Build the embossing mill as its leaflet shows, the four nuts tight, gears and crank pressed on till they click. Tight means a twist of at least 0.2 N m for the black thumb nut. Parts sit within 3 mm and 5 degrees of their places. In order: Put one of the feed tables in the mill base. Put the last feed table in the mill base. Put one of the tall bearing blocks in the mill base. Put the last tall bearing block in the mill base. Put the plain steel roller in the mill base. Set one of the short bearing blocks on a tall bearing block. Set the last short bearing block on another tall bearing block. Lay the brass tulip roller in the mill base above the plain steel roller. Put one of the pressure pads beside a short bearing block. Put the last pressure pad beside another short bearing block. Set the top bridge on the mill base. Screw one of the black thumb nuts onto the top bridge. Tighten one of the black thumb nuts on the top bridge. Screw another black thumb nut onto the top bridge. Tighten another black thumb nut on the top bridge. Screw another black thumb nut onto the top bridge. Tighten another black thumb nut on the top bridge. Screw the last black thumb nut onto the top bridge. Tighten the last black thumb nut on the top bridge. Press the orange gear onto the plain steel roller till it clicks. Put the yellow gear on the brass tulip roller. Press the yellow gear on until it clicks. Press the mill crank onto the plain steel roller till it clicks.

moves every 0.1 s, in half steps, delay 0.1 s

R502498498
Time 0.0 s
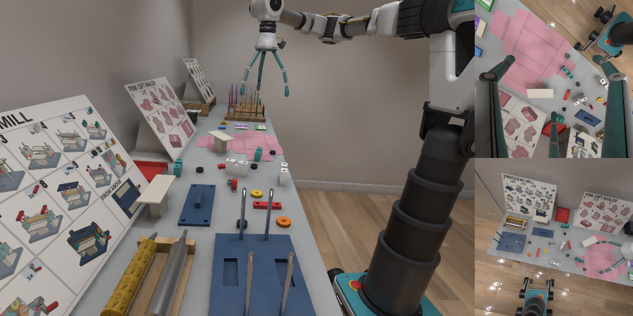C522 R526526491500600500509500400175t500404700i583548700m417548700e601463538

hold
Re506492501
Re506484501
R503498497e508474502
Re508466502
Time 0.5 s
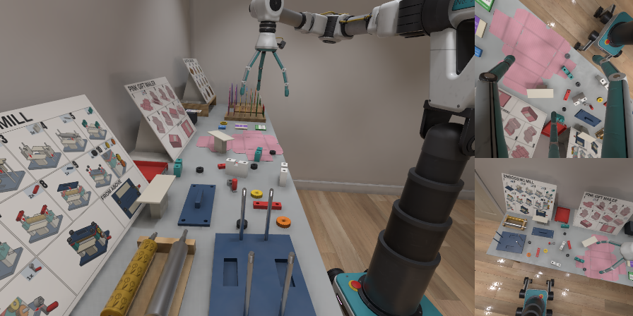C522 R526526492500600500509500400175t500404700i583548700m417548700e601462538

Re508460502
Re508458502
Re506458501
Re506458501
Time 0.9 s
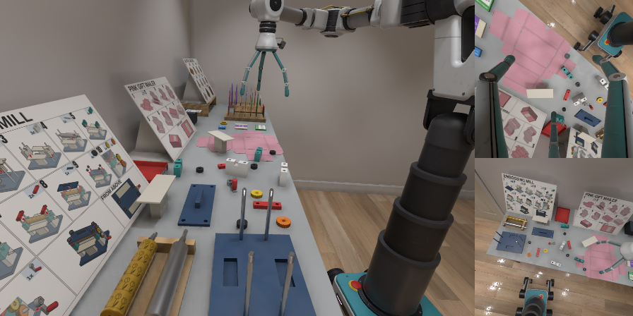C522 R526526491501600500509500400175t500404700i583548700m417548700e601457538

Re506462501
R502496498e506468501
R502496498e504478501
hold
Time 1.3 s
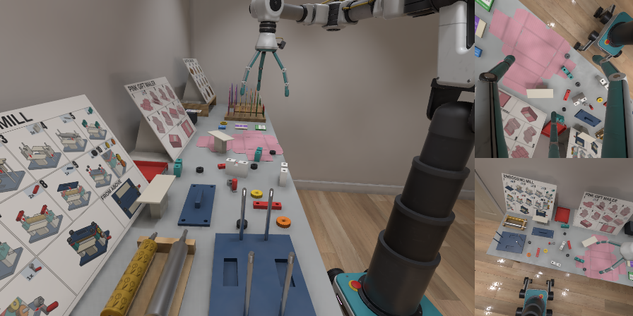C522 R526526491501600500509500400175t500404700i583548700m417548700e601451538

hold
hold
hold
B501503502
B503512508
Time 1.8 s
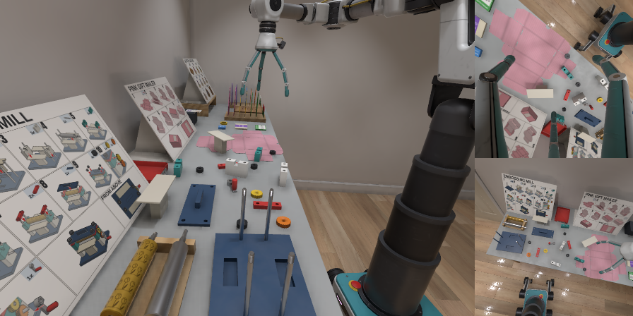C522 R526526492500600500509500400175t500404700i583548700m417548700e601449538

B506524516
B510537523
B513548530
B514556535
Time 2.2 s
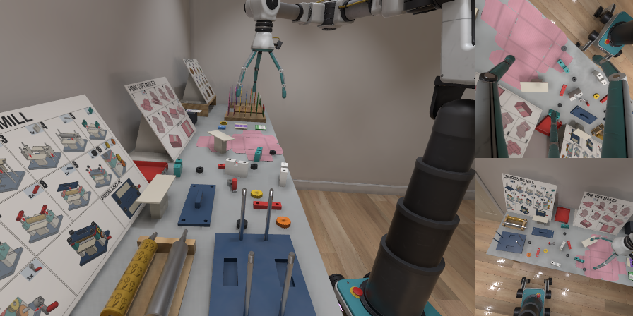C522 R521526479500600499513499401175t500404700i583548700m417548700e593449527

B515560539
B515561541
B515559540
B514555537
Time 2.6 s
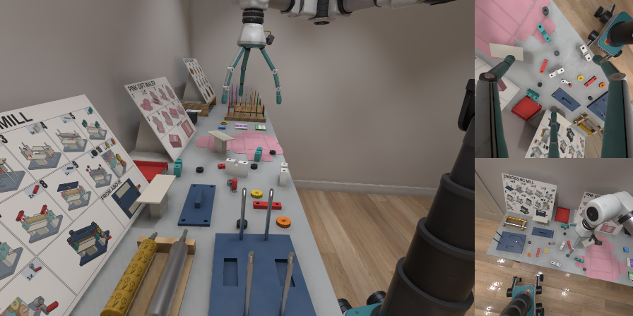C522 R509525436500600500524500403175t500404700i583548700m417548700e575449494

B513549533
B510541527
B508530520
B505517512
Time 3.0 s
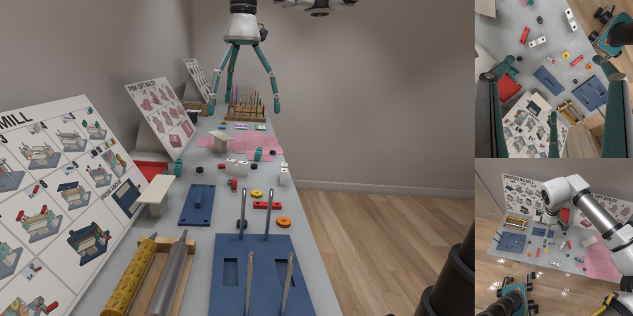C522 R503525400501600501534500406175t500404700i583548700m417548700e563449466

hold
hold
hold
hold
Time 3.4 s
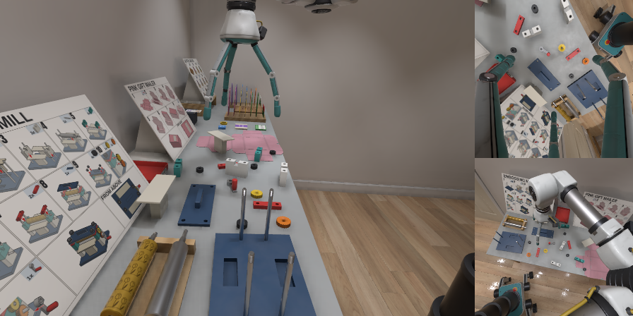C522 R502525394500600500536500407175t500404700i583548700m417548700e561449460

hold
hold
hold
hold
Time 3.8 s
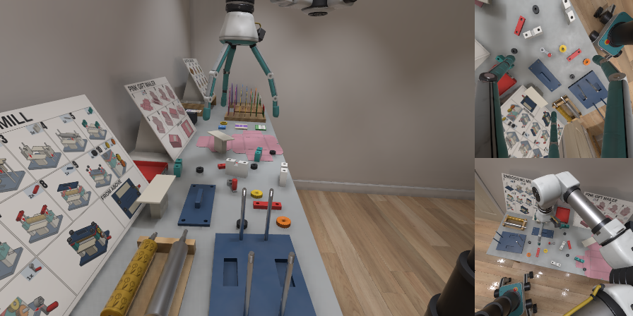C522 R501526395501600500536500407175t500404700i583548700m417548700e561449460

hold
hold
R499506522500498500500t500502500i499499500m501499500
R494516549500496500500t500507500i494497500m506497500
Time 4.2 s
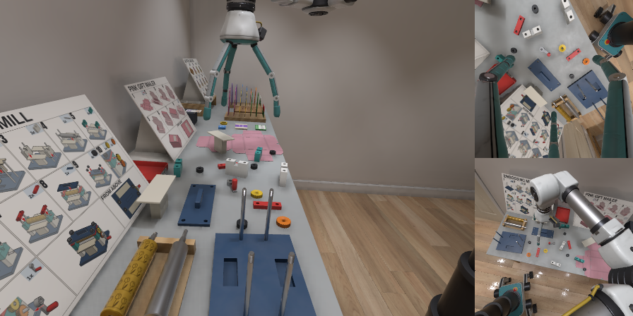C522 R501526394500600500536500407175t500404700i583548700m417548700e561449460

R489528583500494500500t500512500i490494500m510494500
R485538608500492500500t500511500i490495500m510495500
R480542621500490500500t500511500i491495500m509495500
R480546628500490500500t500505501i494497501m506497501
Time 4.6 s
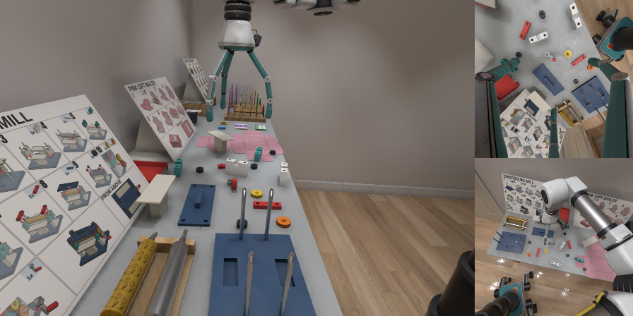C522 R500529405501600500538500408156t500416700i573542700m427542700e566448463

R479546630501490503500t500520502i474485503m526485503
R479546630501490503500t500502499i498499499m502499499
R479546630501490503500t500511500i487492500m513492500
R479546630501490503500t500493498i511506497m489506497
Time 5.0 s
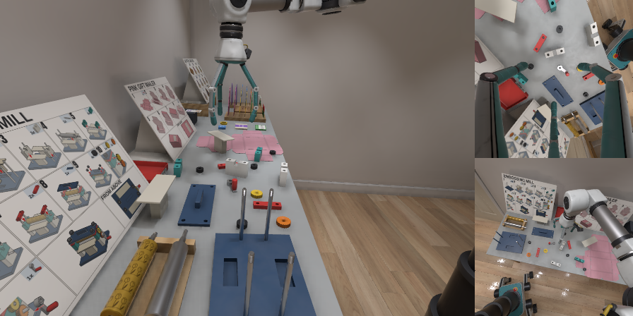C522 R496537425501600500543499410116t500432701i554532702m445532702e573447467

R479546630502490501500t500495500i508504499m493504499
R478546632502490501500t500492499i510506499m490506499
R479546630502488501500
R479546630501488503500
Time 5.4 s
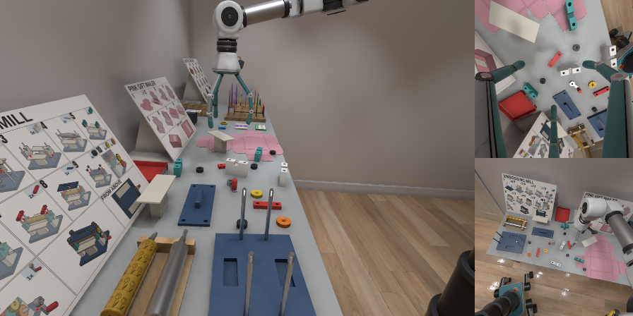C522 R493545446501600500548499412138t500424700i565538700m435538700e575447468

R479546630501490503500
R481546631501490503500
R480544628502490501500
R481544622502490501500
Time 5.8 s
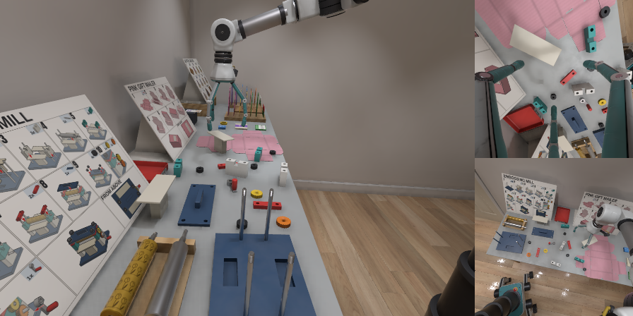C522 R489553466501600499554499416139t500424699i566538700m434538700e573449467

R484538601502492501500
R491534575
R497522544
R500510521503498504500
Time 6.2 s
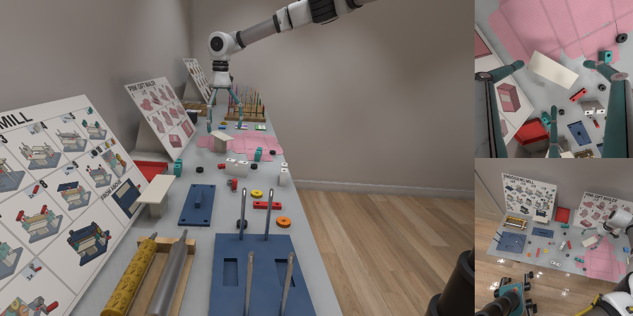C522 R486560484501600499557499418139t500424699i566538700m434538700e568454464

hold
hold
hold
hold
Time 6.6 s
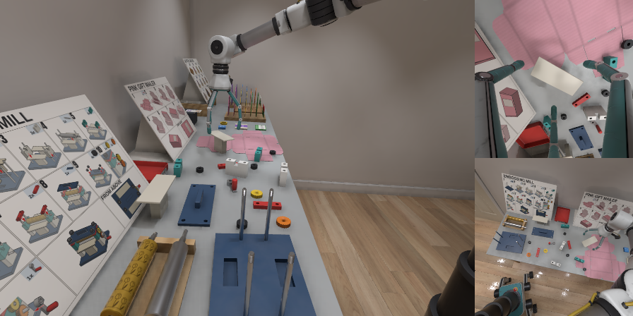C522 R485562487500600500558500419139t500424699i566538700m434538700e567455463

R504496497
hold
R506494497
R508492493
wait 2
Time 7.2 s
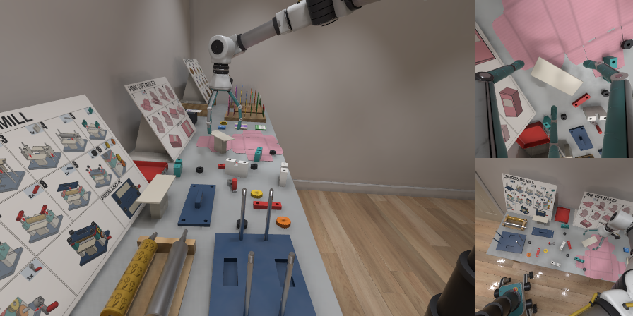C522 R486562487500600500558500419139t500424699i566538700m434538700e567454463

hold
hold
R504516497
R502538496
R503562495499500497500e462538470
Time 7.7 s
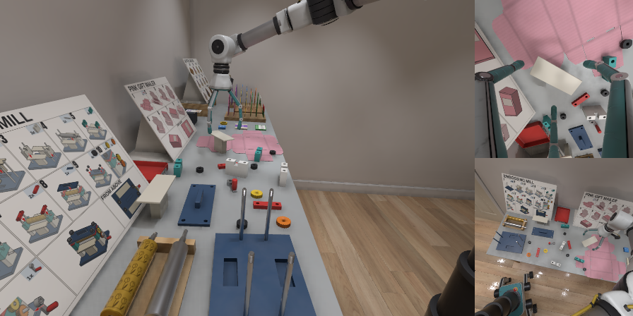C522 R486562486500600500558500419139t500424699i566538700m434538700e568454464

R501570494e459546466
R502562496
R503548499
R505530498
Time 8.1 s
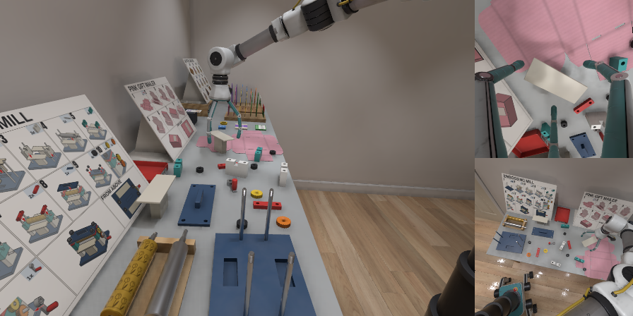C522 R486572486501600499558499419139t500424699i566538700m434538700e563459460

hold
hold
hold
hold
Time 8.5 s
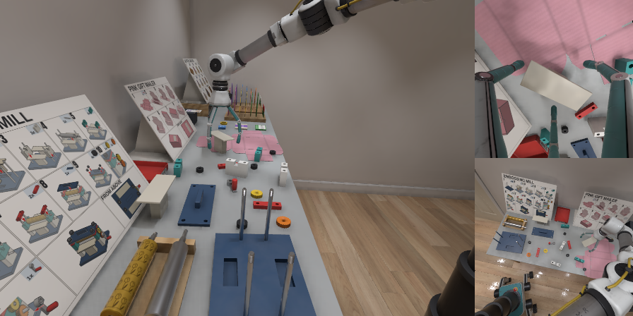C522 R486576486501600500558499419139t500424699i566538700m434538700e562462459

Ri488493500m512493500
Ri475485502m525485502
Ri475485501m525485501
Ri477487500m523487500
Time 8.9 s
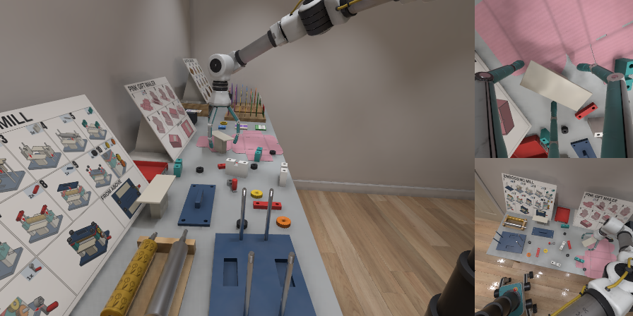C522 R486576486501600500558499419112t500424699i548528701m452528701e562462459

Ri479488499m521488499
Ri481489499m519489499
Ri483490499m517490499
Ri488493499m512493499
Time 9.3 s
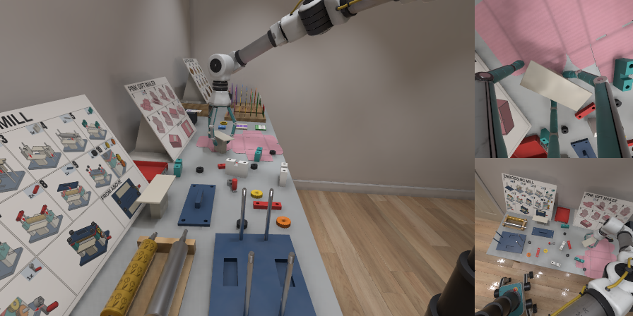C522 R486576486501600500558499419072t500424699i522513700m478513700e562462459

hold
Ri494497499m506497499
Ri491497498m509497498
Ri488496497m512496497
Ri485496496m515496496
Ri483496495m517496495
R504492497i481497494m519497494
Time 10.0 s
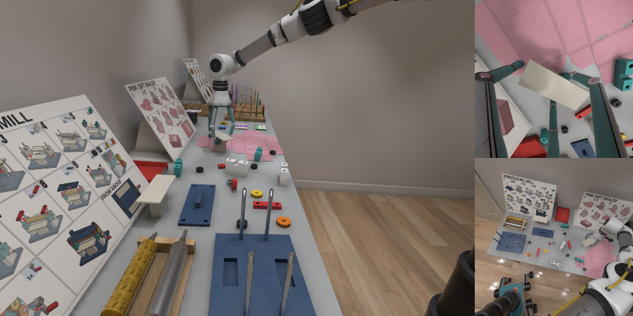C522 R486576486501600500558499419061t500424699i516507700m484507700e562462459

R504470497
R504438497
R504400497
R504372497
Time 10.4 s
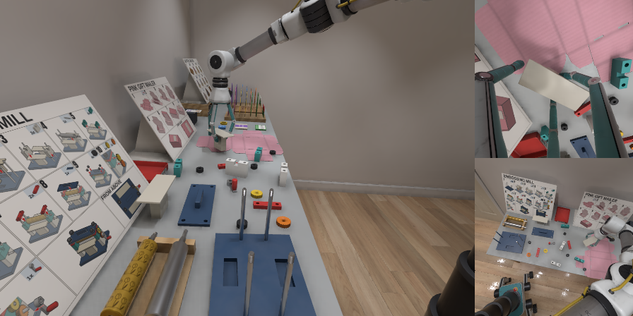C522 R486572486501600500558499419061t500424699i516507700m484507700e563460460

R506356494500498500500
R507352488500496500500
R507360465500484500500
R511376438500472500500
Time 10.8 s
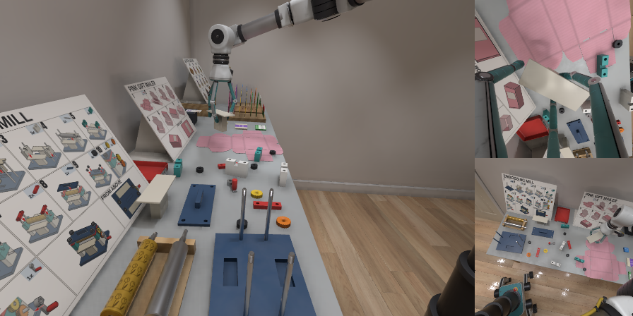C522 R486551485500600500559500420061t500424699i516507700m484507700e570451465

R514410403500456500500
R517442377500446500500
R518470362500438500500
R520486354500434500500
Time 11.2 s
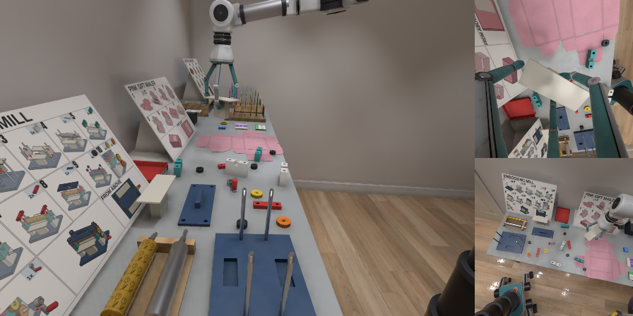C522 R487537470500600500576500435061t500424699i516507700m484507700e576446468

R519492351498432499500
R522494350498432499500
R520496349498434499500
R519496351500434500500
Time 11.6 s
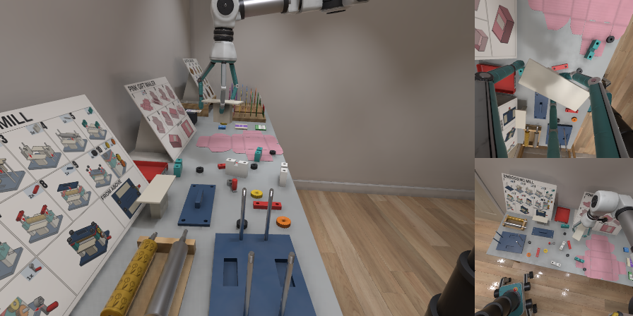C522 R490536447500600500594500467061t500424699i516507700m484507700e576446468

R520496349500432500500
R519496351500432500500
R520496349498432499500
R521496352498434499500
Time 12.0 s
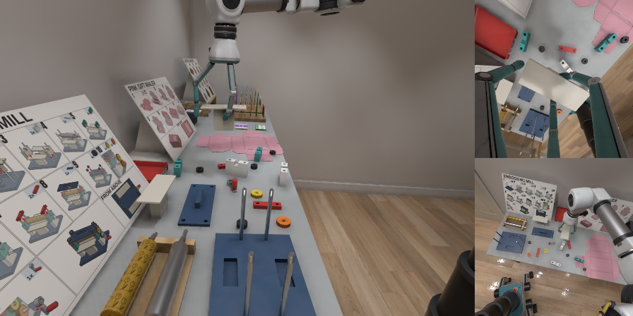C522 R492536424500600501600500503061t500424699i516507700m484507700e571448466

R521496352498434499500e439518462
R519496351498432499500e436514458
R519496351500432500500
R519494351500432500500
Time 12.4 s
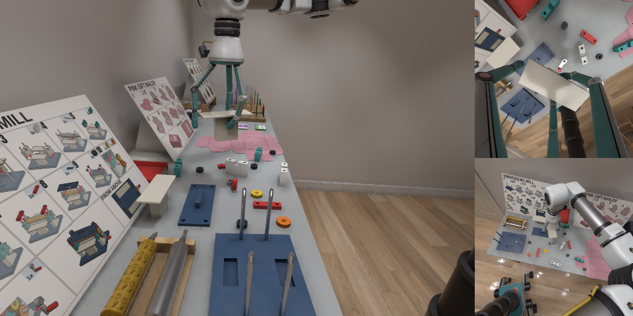C522 R495537401500600500592500539061t500424699i516507700m484507700e562451460

R521496352500432500500
R519496351500434500500
R521496352500434500500
R519496351500434500500
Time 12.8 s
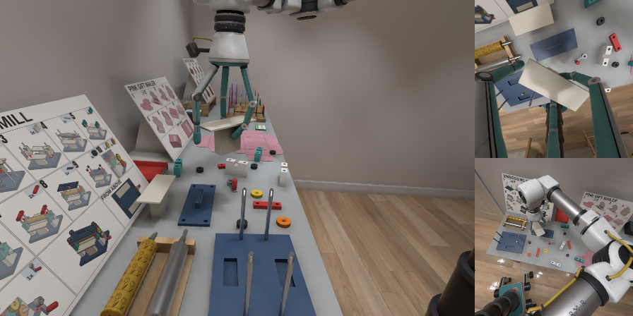C522 R497537378500600500572499570061t500424699i516507700m484507700e550454451

R519496351499432502500
R519496351499432502500
R520496349497432501500e435514398
R519498351498434499500e437510393
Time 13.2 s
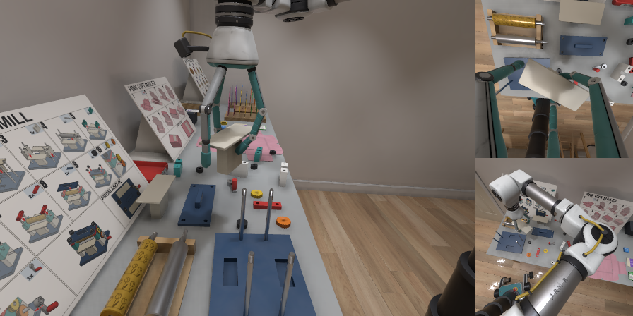C522 R499537354500600500542500591061t500424699i516507700m484507700e537457436

R520516358500436500500
R519538369499440502500
R517574398499452502500
R511604429499468502500
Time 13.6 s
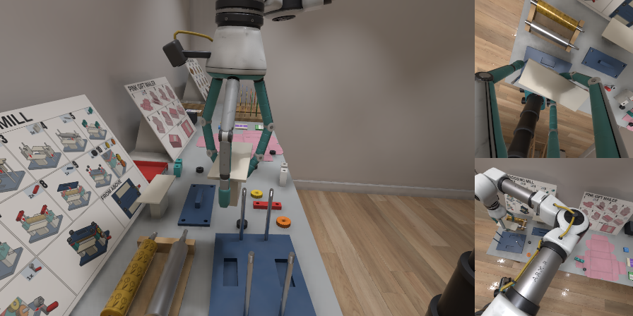C522 R501540332500600500508500600061t500424699i516507700m484507700e528460419

R508626461499482502500
R505634482
R503620495
R504598497
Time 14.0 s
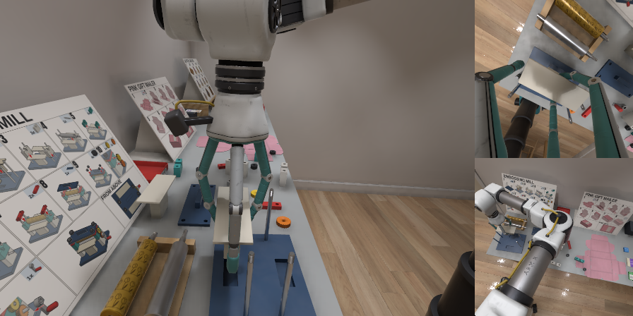C522 R502560325500600500498500600061t500424699i516507700m484507700e526468410

R503562499
hold
hold
hold
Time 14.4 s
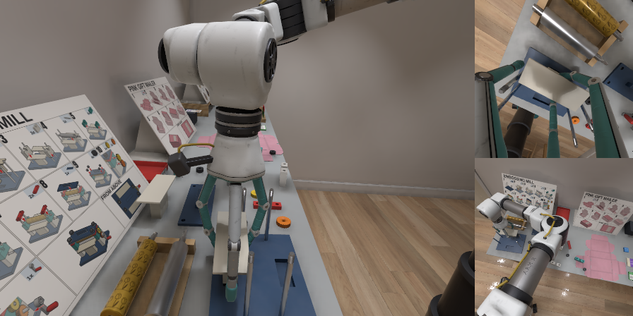C522 R502570326500600500497500600061t500424699i516507700m484507700e527474408

hold
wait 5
R502498505498500499500
R503500511494500499500
R504502514491500500500
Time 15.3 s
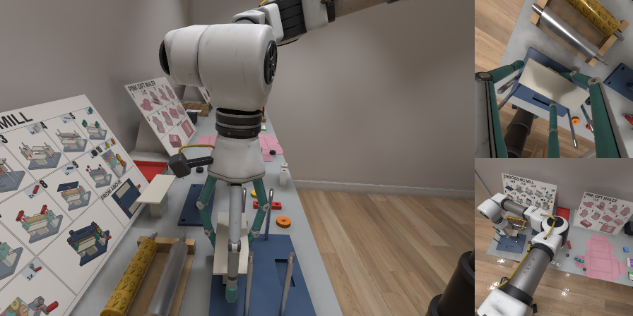C522 R502570326500600499497501600061t500424699i516507700m484507700e527474408

R504502514489498499500
hold
R503498504
hold
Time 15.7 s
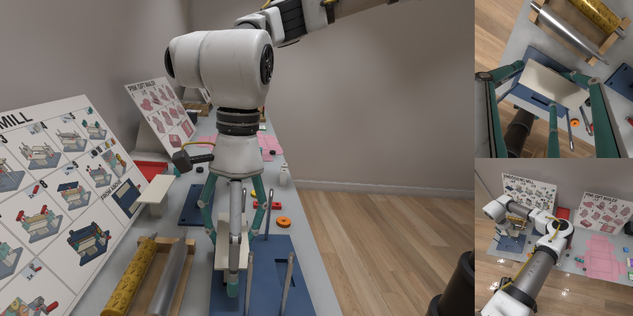C522 R502571327501600494497506600061t500424699i516507700m484507700e529475413

hold
hold
R503502499499500502500
R503508499
R503512499
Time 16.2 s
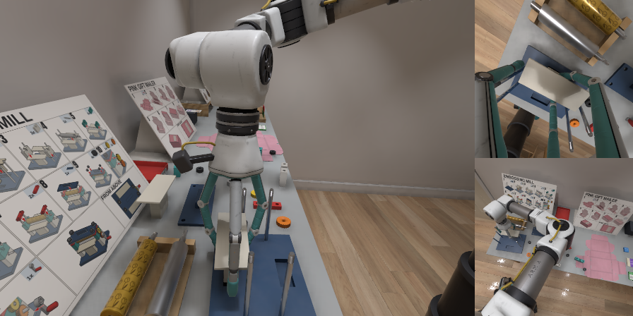C522 R502571328500600494496506600061t500424699i516507700m484507700e529475413

R503512499
R504508497
hold
hold
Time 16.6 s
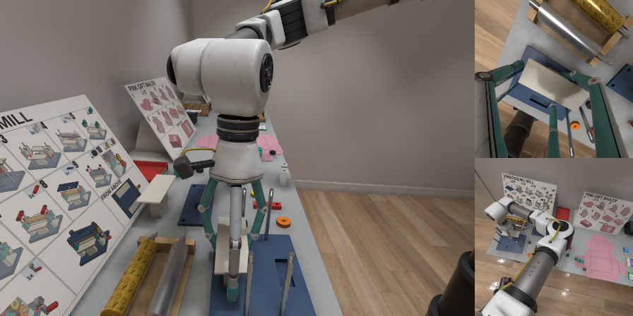C522 R502574328500600494496506600061t500424699i516507700m484507700e529476413

hold
R503502499
R503508499
hold
hold
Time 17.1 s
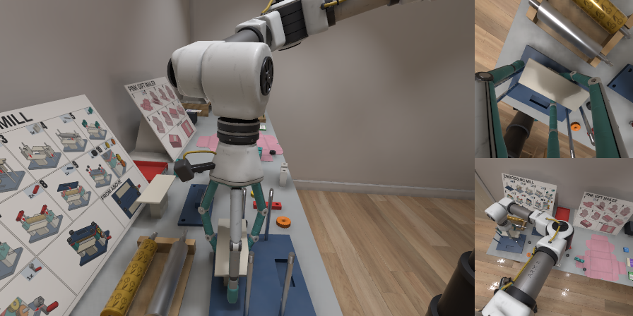C522 R503575328500600494496506600061t500424699i516507700m484507700e529476413

hold
hold
Ri512507500m488507500
Ri517510501m483510501
Ri518510501m482510501
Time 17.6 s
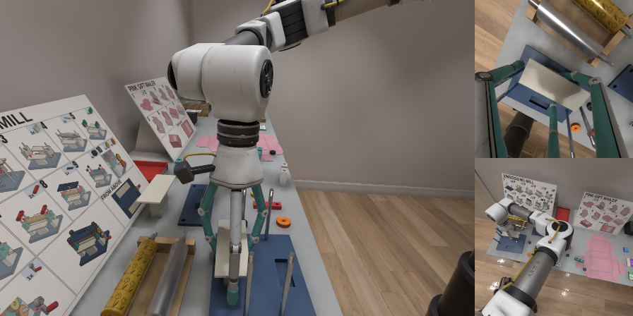C522 R503575328500600494496506600067t500424699i519510700m481510700e530476413

Ri518510500m482510500
Ri513508499m487508499
Ri507505499m493505499
Ri501502499m499502499
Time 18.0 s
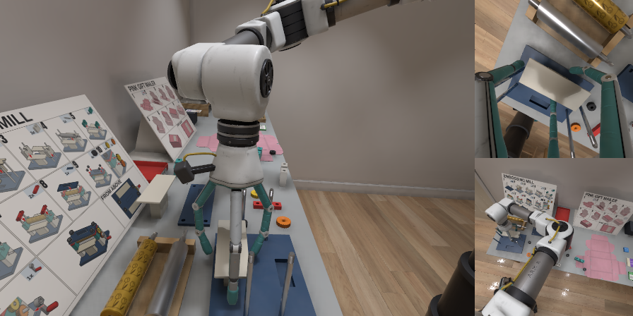C522 R503575328500600494496506600101t500424699i542523700m458523700e530476413

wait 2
R503472499
R500440500
R499402502
R494378506
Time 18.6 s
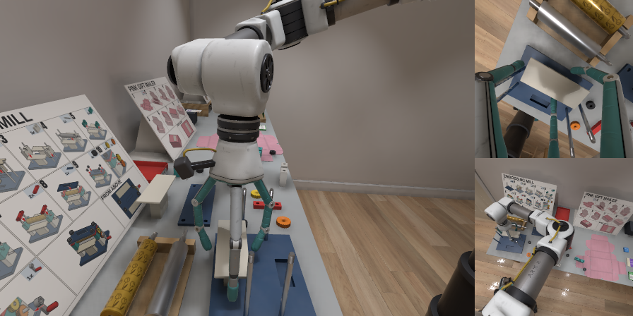C522 R502572328500600494496506600101t500424699i541523700m459523699e529475414

R478376524502502501500
R455386546503502499500e501442537
R432418570504504500500
R414448587505504498500
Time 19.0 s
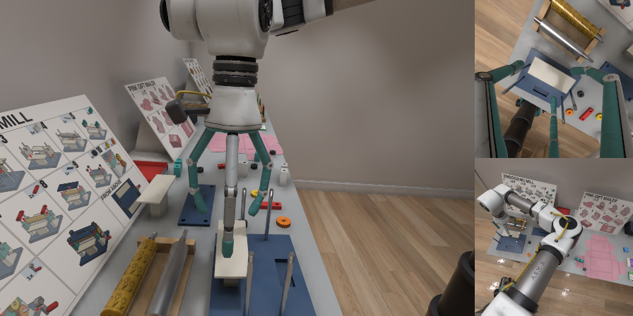C522 R499554331499600494497506600101t500424699i541523700m459523699e529467418

R405474596505504498500
R398488599504504500500
R397494601504504500500
R396496603504504500500
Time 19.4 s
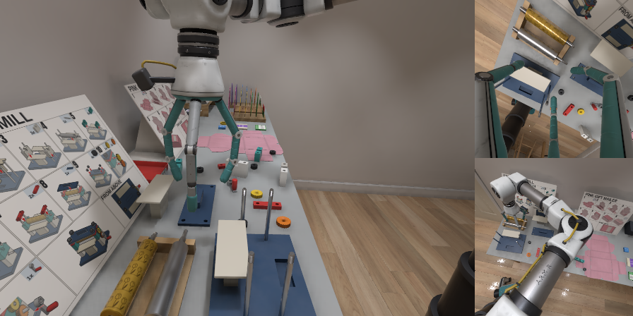C522 R485548345500600496499504600101t500424699i541523699m459523699e530462423

R396498603504504500500
R399506602504504500500
R408528593504504502500
R422554581504504502500
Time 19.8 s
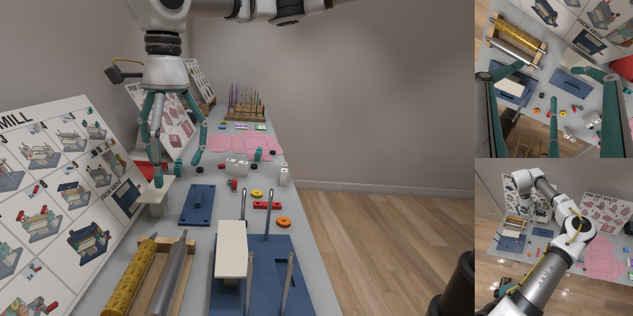C522 R468548362501600498501502600101t500424699i541523699m459523699e531462425

R447570555
R469572531504502502500
R488552514
R498528504
